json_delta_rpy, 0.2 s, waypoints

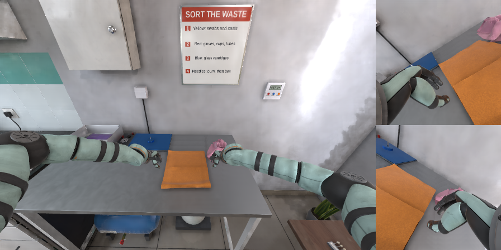R 599 -122 76, 4 28 -96, 100 -7 2, 26, tips 13 20 104, 18 59 105, 3 58 105. L 589 171 75, 4 -28 -96, -100 -9 -2, 26, tips 13 -20 104, 18 -59 105, 3 -59 105. Base. Head 1 27. Camera 111 2 596, 87 2 -50, 2 -100 0

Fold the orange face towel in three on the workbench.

{"right": {"position": {"x": -4.7, "y": 3.1, "z": 0.3}, "rotation": {"roll": -3.5, "pitch": -4.4, "yaw": 5.7}, "thumb": {"thumb_x": -0.6, "thumb_y": -0.2, "thumb_z": -0.2}, "index": {"index_x": 0.0, "index_y": 0.1, "index_z": 0.0}, "middle": {"middle_x": 0.0, "middle_y": 0.1, "middle_z": 0.0}}, "left": {"position": {"x": -4.1, "y": -2.8, "z": 0.7}, "rotation": {"roll": 3.6, "pitch": -4.2, "yaw": -5.7}, "thumb": {"thumb_x": 0.1, "thumb_y": 0.2, "thumb_z": 0.0}, "index": {"index_x": 0.0, "index_y": -0.1, "index_z": 0.0}, "middle": {"middle_x": 0.0, "middle_y": -0.1, "middle_z": 0.0}}, "base": {"forward": 0.0, "left": 0.1, "turn_left": 0.0}, "head": {"pan": 0.1, "tilt": 0.1}}
